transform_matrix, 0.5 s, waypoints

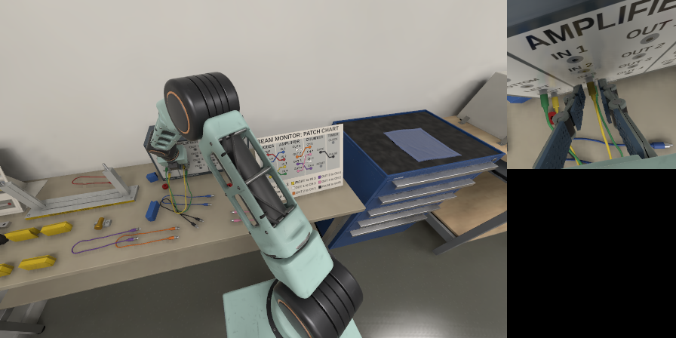R 657 286 114, 52 -1 -86, -3 -100 -1, 25. Base. Head -14 46. Camera -2 115 707, 68 -17 -72, -25 -97 0
matrix: 0.855 -0.027 0.518 0.657 -0.027 -1.000 -0.008 0.286 0.518 -0.007 -0.855 0.114; gripper: 0.025
base: 0.000 0.000 0.000
head: -0.248 0.800

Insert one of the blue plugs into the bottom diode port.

matrix: 0.844 -0.208 0.494 0.593 -0.182 -0.978 -0.100 0.285 0.504 -0.006 -0.864 0.146; gripper: 0.028
head: -0.248 0.799
